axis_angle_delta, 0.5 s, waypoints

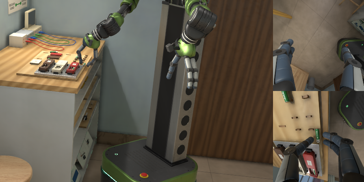R 372 -182 833, 19 -15 -97, -75 62 -24, 24, tips 0 -21 146, 12 20 147, -12 20 147. L 440 592 986, 10 7 -99, -16 -98 -9, 126, tips 0 75 145, 12 -74 147, -12 -74 147. Base. Camera 1445 1580 1413, -60 -73 -33, -79 60 10

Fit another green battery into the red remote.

right position: -0.1 0.0 -0.9; rotation: 0.26 0.14 -0.95 0.5; gripper: 1.7; thumb: 0.0 0.4 0.0; index: 0.0 -0.5 0.0; middle: 0.0 -0.4 0.0
left position: 0.0 0.0 -0.1
base: 0.0 0.0 0.0
